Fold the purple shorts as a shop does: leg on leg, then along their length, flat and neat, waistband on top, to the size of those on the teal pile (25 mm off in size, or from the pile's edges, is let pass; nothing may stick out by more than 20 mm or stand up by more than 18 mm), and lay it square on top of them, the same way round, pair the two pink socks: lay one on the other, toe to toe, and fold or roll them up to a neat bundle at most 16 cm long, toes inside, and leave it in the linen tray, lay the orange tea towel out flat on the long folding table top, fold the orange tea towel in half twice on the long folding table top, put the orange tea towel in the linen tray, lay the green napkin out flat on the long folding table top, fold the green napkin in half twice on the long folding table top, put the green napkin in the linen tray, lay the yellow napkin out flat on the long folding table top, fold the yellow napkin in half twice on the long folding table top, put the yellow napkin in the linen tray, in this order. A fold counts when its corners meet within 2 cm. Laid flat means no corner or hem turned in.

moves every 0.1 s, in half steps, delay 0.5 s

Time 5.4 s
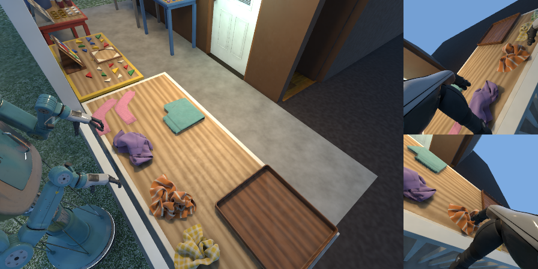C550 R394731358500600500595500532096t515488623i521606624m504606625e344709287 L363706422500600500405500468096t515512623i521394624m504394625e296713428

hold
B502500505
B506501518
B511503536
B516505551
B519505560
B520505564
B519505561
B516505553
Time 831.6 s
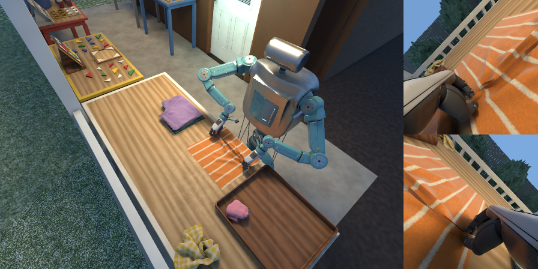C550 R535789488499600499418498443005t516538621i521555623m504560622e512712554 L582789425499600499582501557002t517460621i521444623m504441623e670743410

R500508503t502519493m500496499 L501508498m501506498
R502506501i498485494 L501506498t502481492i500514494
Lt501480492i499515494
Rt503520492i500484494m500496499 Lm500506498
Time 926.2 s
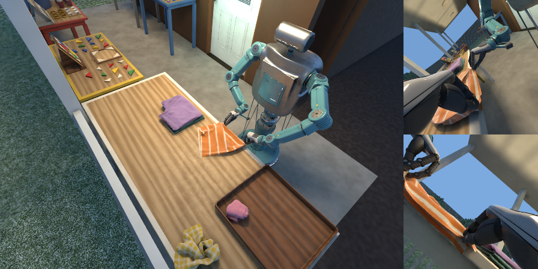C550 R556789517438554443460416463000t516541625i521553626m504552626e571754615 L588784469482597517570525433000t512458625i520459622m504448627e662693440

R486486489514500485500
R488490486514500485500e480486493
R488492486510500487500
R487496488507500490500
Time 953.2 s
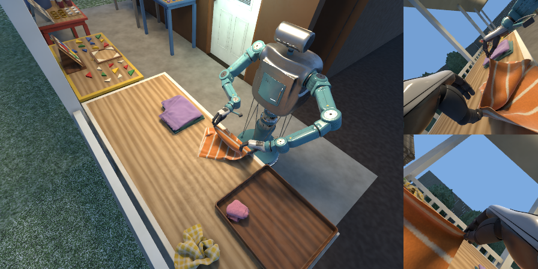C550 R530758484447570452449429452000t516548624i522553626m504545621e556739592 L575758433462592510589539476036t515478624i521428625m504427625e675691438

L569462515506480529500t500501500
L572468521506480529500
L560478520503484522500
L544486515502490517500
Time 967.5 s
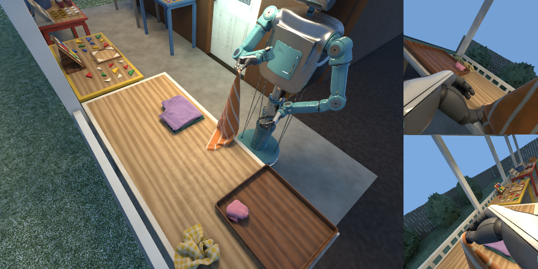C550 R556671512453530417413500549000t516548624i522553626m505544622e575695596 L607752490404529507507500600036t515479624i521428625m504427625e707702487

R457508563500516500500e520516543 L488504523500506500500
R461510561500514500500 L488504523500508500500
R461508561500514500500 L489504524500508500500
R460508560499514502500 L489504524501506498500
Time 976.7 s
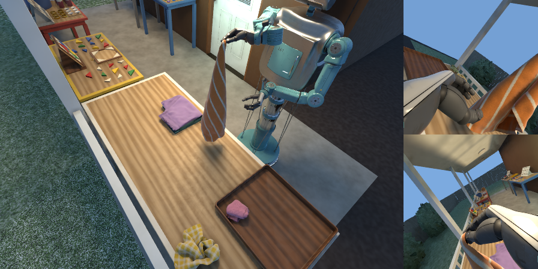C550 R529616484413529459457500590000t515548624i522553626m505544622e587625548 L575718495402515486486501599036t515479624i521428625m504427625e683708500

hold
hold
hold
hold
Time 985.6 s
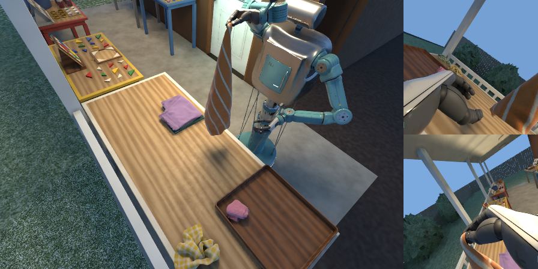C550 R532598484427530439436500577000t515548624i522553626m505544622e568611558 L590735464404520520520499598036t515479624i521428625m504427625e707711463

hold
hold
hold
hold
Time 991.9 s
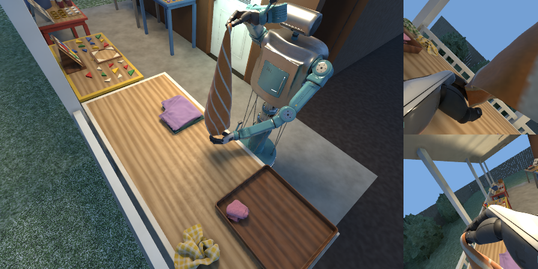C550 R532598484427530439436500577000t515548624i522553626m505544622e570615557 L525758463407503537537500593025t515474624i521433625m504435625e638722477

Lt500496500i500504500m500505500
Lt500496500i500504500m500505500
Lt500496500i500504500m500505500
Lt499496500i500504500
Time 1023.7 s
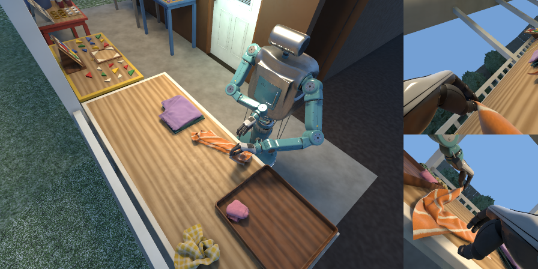C550 R580776480459586468432448449043t515518625i521576626m504576625e572748562 L555756424429570490569571510000t512462625i521452625m509450627e679738443

R496500502500500500500
hold
R500500500
hold
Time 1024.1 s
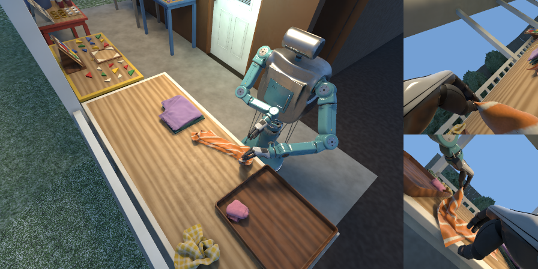C550 R599776472459585468432448448043t515518625i521576626m504576625e588748555 L574755416429570490569572510000t512462625i521452625m509450627e696738436

hold
hold
hold
R501502498
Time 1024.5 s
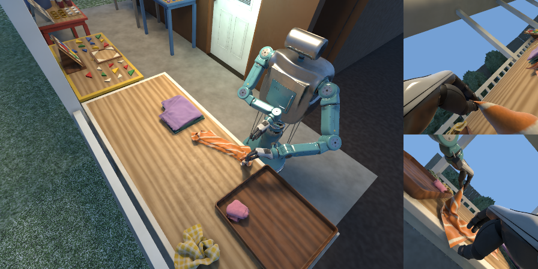C550 R600776472458585469432448449043t515518625i521576626m504576625e588748556 L574755416429570490569572510000t512462625i521452625m509450627e696738436

R500514497496504505500e518512503
R499530494494508508500e538524506
R500546490492514514500e556528502
R497552488490516517500
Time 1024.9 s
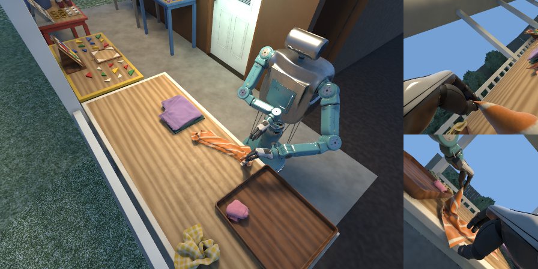C550 R600776472458585468432448448043t515518625i521576626m504576625e588748556 L575755416429570490569572510000t512462625i521452625m509450627e696738436

R492548487487518520500
R487536488487518520500
R482522487491514516500
R478510483494510511500
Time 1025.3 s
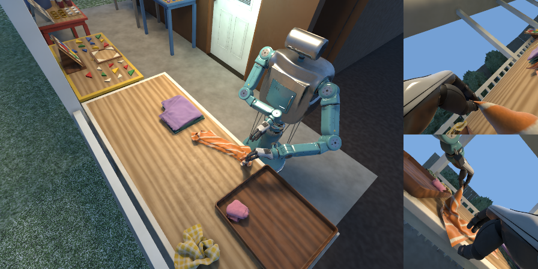C550 R599780471454583468432444453043t515518625i521576626m504576625e595752556 L575755416429570490569572510000t512462625i521452625m509450627e696738436

R469504482
R462500481499502502500
R465500483
R476500489
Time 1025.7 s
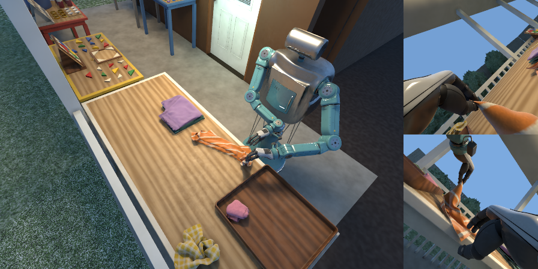C550 R597789468438572469436431467043t515518625i521576626m504576625e605753552 L575755416429570490569572510000t512462625i521452625m509450627e696738436

R488500496
hold
R498498499
hold
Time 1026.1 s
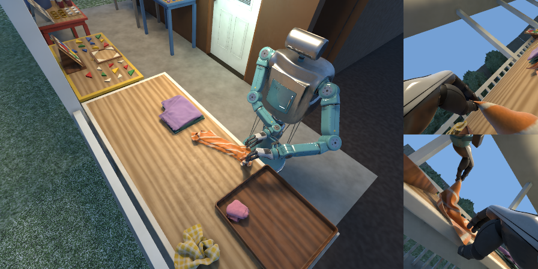C550 R590790465435569470437428470043t515518625i521576626m504576625e606751549 L575755416429570490569572510000t512462625i521452625m509450627e696738436

R500500500
Rt501504500i500497500m500498500
R502500501t501507500i500494500m500495500
R504500501i500494500
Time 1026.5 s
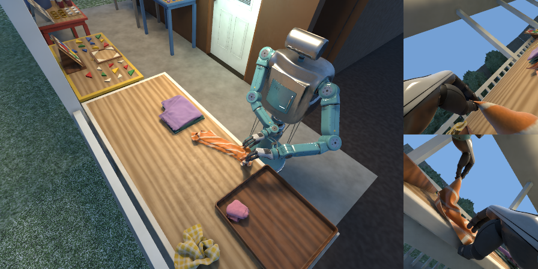C550 R587790464435570470437428470043t515518625i521576626m504576625e605751549 L575755416429570490569572510000t512462625i521452625m509450627e696738436

R508500503t500506500i500493500m500495500
R511498506t500505500i500493500m500495500
R511498506t500505500i500493500m500495500
R509498504t500505500i500493500m500495500
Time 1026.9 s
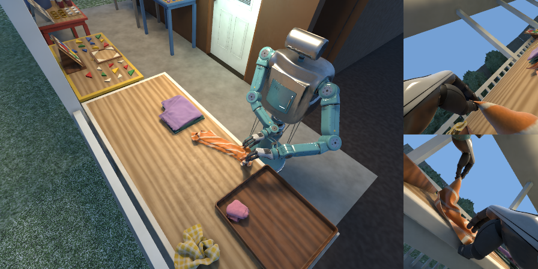C550 R587790464435570470437428470038t515521625i521573626m504574625e605751549 L575755416429570490569572510000t512462625i521452625m509450627e696738436

R508500503t500505500i500493500m500495500
R506500502t500505500i500493500m500495500
R504498501t500505500i500493500m500495500
Rt499505500i500493500m500495500
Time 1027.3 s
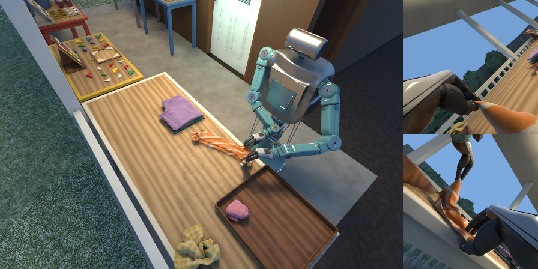C550 R589789465435570470437428470023t516528625i521564626m504568625e605751549 L575755416429570490569572510000t512462625i521452625m509450627e696738436

Rt499506500i500492499m500495500
Rt500506500i500492498m500494500
Rt500507499m500494499
Rt500508499m500494499
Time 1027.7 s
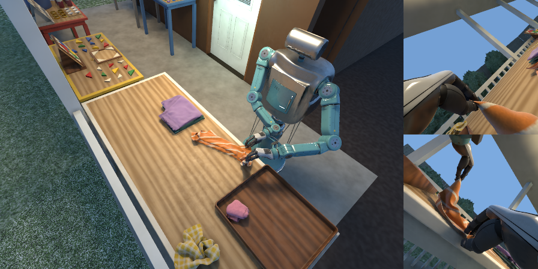C550 R591789465435570470437428470010t516534625i521556626m504562625e606752549 L575755416429570490569572510000t512462625i521452625m509450627e696738436

Rt500505498i499497499m500494499
Rm500494500
Rm501493499
Rt500509498i499495499m501498499
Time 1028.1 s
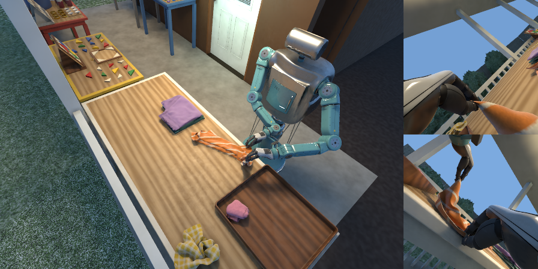C550 R591789465435570470437428470002t515537626i522551626m504556626e606752549 L575755416429570490569572510000t512462625i521452625m509450627e696738436

Rt502519494i499489496m501496497
Rt503528489i498483492m500494495
Rt503532486i497479490m500491494
hold
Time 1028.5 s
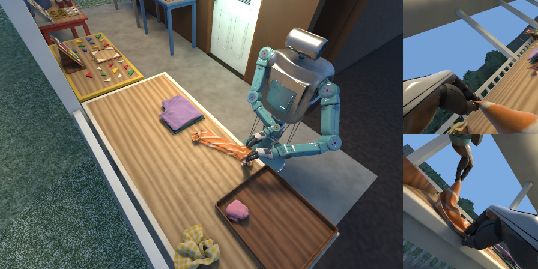C550 R591789465435570470437428470001t515535626i521551626m504550626e606752549 L575755416429570490569572510000t512462625i521452625m509450627e696738436

hold
Rm502491496
hold
hold
R496478499500496500500m500491495 L500492503
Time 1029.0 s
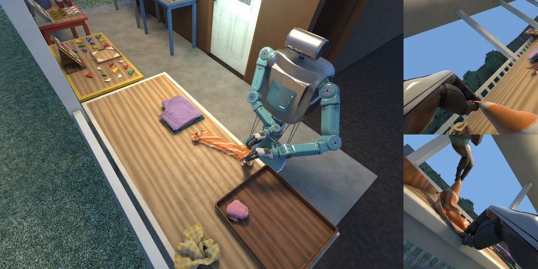C550 R591789465435570470437428470000t515537625i522552626m503551625e606752549 L575755416429570490569572510000t512462625i521452625m509450627e696738436

R490452500500492500500 L501482506
R479432504498490499500 L503472510
R471426508498488499500 L504468511
R460424517500488500500 L506468512
R448426526500490503500 L507472510
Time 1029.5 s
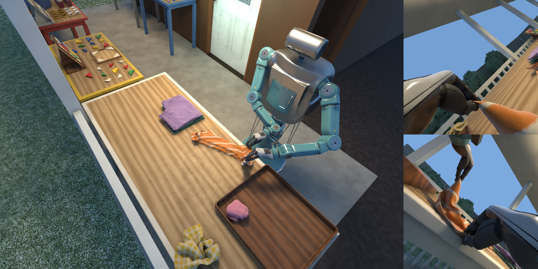C550 R591789465435570469437428470000t515537625i522552626m505551626e604752550 L575755416429570490569572510000t512462625i521452625m509450627e696739436

R438428533499490502500 L507474510
R431430538499490502500e419470551 L510476510
R428434546500490500500 L510476510
R426436552500490500500 L508476509
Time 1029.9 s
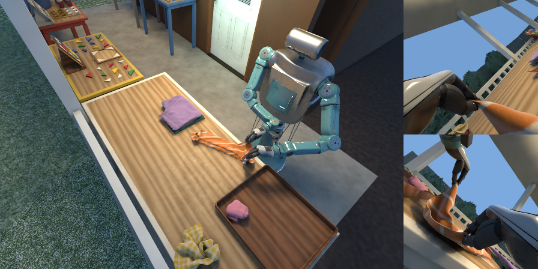C550 R586775466438570464439429465000t515537625i522552626m503551625e591750556 L575750418429570490569572510000t512462625i521452625m509450627e697740438

R425436553500490500500e429458574 L506474509
R424434548500490500500 L503472512
R426432542500490500500 L503466512
R427428537499492502500e451444565 L502462514500496500500
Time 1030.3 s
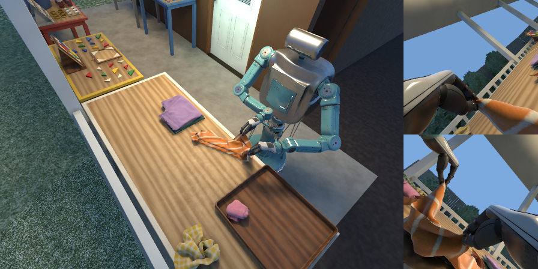C550 R573759473441569459443428461000t515537625i522552626m503551625e575744567 L577744420429570490569572510000t512462625i521452625m509450627e698741438

R425428536499494502500 L498456516500492500500
R422428537500494500500 L494454521500488500500
R421428538500494500500 L493444522500486500500
R422428537500494500500e473432565 L490438523500486500500
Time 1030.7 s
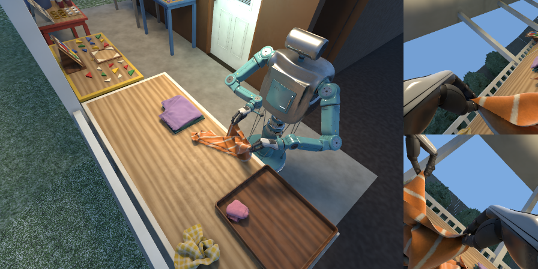C550 R558746484444570455445428456000t515537625i522552626m503551625e561735583 L578739422429570490569572510000t512462625i521452625m509450627e698741439

R428428533500494500500 L490432523500488500500
R435424526500494500500 L492428521500488500500
R450420517500494500500 L494426515500488500500
R463416509500494500500 L494422508500490500500
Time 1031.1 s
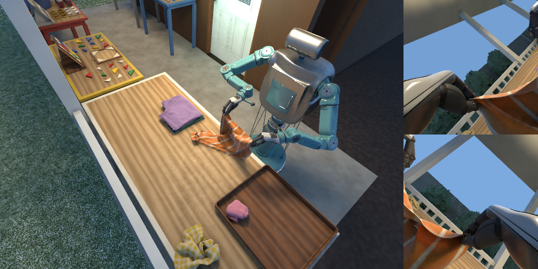C550 R542731491446569452448428454000t515537625i522552626m503551625e554723596 L578729426430570485568572514000t512462625i521452625m509450627e692745442

R475410504e488446503 L496414499500494500500
R480408500 L496408492
R487422498 L497420488
R490446497 L498440489
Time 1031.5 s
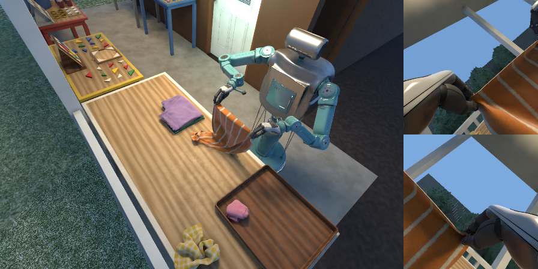C550 R528715497449570450450428451000t515537625i522552626m503551625e550710606 L576715430431570479567572521000t512462625i521452625m509450627e681744443

R493472500 L500470490
R495492504 L502490494
hold
R495502504
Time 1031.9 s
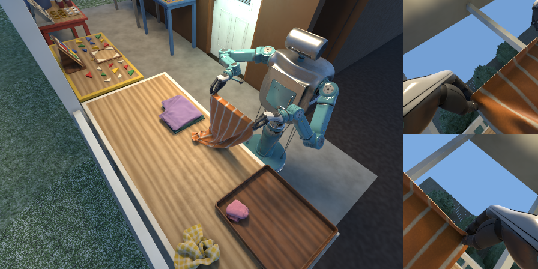C550 R523697498450569448452428450000t515537625i522552626m503551625e548701605 L575697430432570477566572523000t512461625i521452625m509450627e670734438

hold
L502500494
R496500505 L501496496
R497490508e504506501 L501486496e503486502
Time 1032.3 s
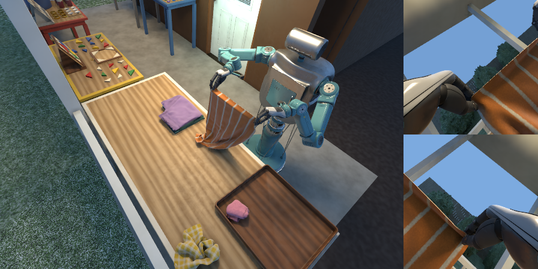C550 R523691497450569448452428450000t515537625i522552626m503551625e548699604 L575691430432570477566572523000t512461625i521452625m509450627e668732437

R497478508e510504497 L501476496e505474506
R498466506e512494494 L502462497e510462507
R498458503e512484491 L504456495e508454506
R496448502e511478488 L504448495e505448504
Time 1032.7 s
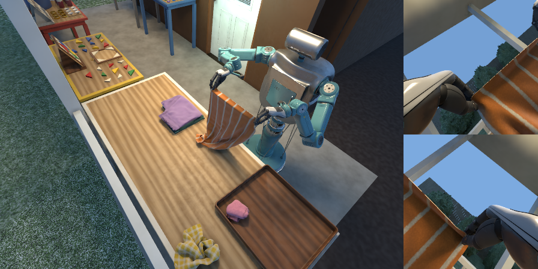C550 R523691497450569448452428450000t515537625i522552626m503551625e548699604 L575691429432570477566572523000t512461625i522452625m509450627e668731437

R495448504e511476488 L502448494e503448502
R495456504e510474493 L501452496e505452504
R495460504500502503500e511474496 L501458496e509454504
R496460502e511472496 L504460495e509456504
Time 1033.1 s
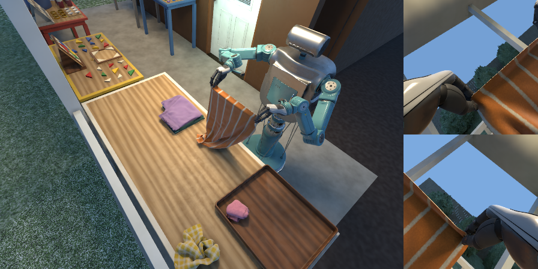C550 R523684498450569448452428450000t515537625i522552626m503551625e550697602 L575684430432570476566572523000t512461625i522452625m509450627e668724438

R496464502e511472496 L504462495e509458504
R495464504e509470494 L502460494e509458504
R495462504e509470494 L502458494e508456503
R496462502e509470494 L502462494e508458503
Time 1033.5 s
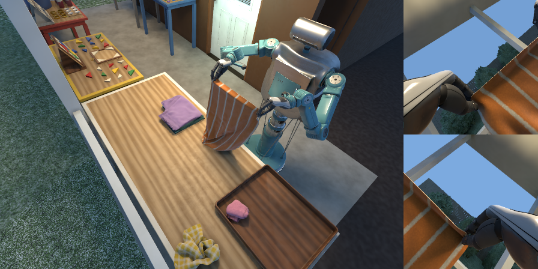C550 R523674498450569448452428450000t515537625i522552626m503551625e552691600 L574674430432570477566572523000t512461625i522452625m509450627e668713439

R494464501e509470494 L502462494e508458503
R493464502501502498500e509470494 L502462494e508458503
R495462504e509470494 L501460496e508458503
R495464504e509472492 L501460496e508458503
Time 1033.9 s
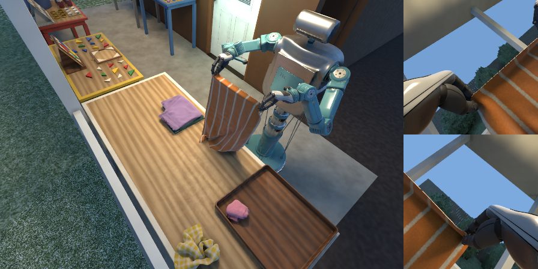C550 R523665498450569447452427451000t515537625i522552626m503551625e554685599 L575665430432570477566572523000t512461625i522452625m509450627e669703440

R495462504e509472492 L502460494e506458502
R496464502e509472492 L502464494e506460502
R496468502e509474492 L502464494e508460503
R493468502e512476491 L501464496e506460505
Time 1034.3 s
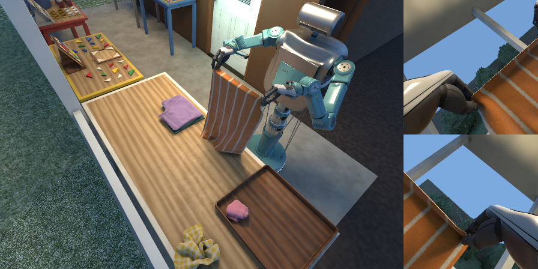C550 R523656498450569447452427451000t515537625i522552626m503551625e555678598 L575656430432570477566572523000t512461625i522452625m509450627e670694441

R495472504e513478492 L501468496e509462504
R495480504e512486491 L502480494e509472504
R496492502e510500490 L502492494
hold
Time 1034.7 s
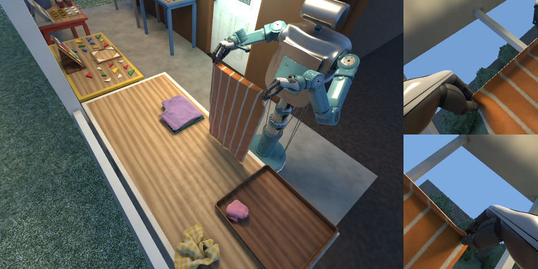C550 R523647498450569447452428450000t515537625i522552626m503551625e557672596 L574647430432570477566572523000t512461625i522452625m509450627e670685442

R499500502500500500500 L500500500
hold
hold
R499502502
